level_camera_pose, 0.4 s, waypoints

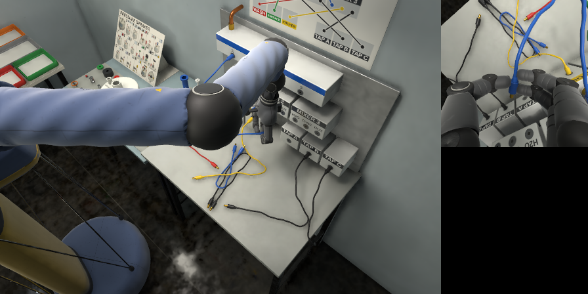R 97 933 747, -9 100 -2, -17 0 99, 8, tips 0 -17 158, 15 13 160, -15 14 160. Base. Camera 1961, -5 80 60, 100 6 0
R524733437491600498483500599008t500500500i500500500m500500500 B500500500

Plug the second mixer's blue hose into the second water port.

R519708454501600501439500580000t500508496i500493497m500492496
